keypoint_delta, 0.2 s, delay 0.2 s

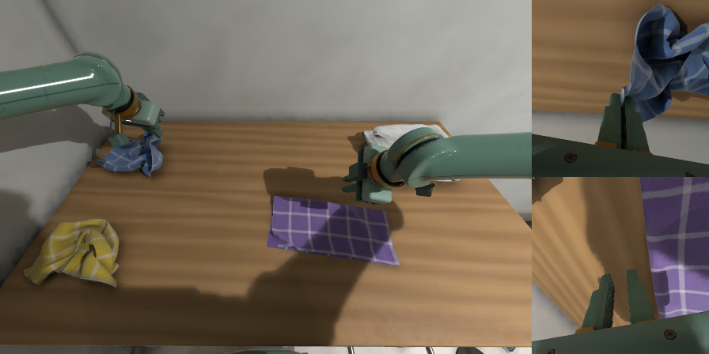R 203 418 327, -17 88 44, -15 42 -89, 16. L -297 370 468, 3 90 43, -98 -5 18, 2. Base. Head 0 50. Camera 1285, 0 77 64, 100 0 0

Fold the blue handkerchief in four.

R500500500 L518459500514503495502505487 B500500500
